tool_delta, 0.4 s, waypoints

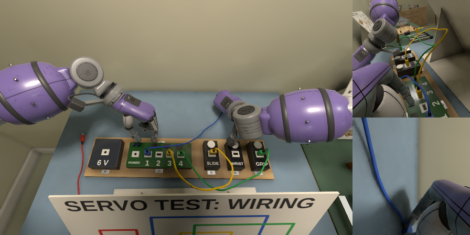R 204 507 363, 50 72 48, -69 0 73, 5, tips 15 32 124, 15 62 126, 6 43 74, -10 40 66. L -90 432 189, 8 91 -40, -100 8 -1, 14, tips 15 -26 124, 15 -67 125, 7 -43 74, -10 -40 66. Base. Head 0 59. Camera 1340, 0 86 52, 100 0 0

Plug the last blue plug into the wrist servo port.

R500498500501500500495t502514495i503484494m500500495r500500495 L500500500500500500501t500501500i500500500m500500500r500500500 B500500500
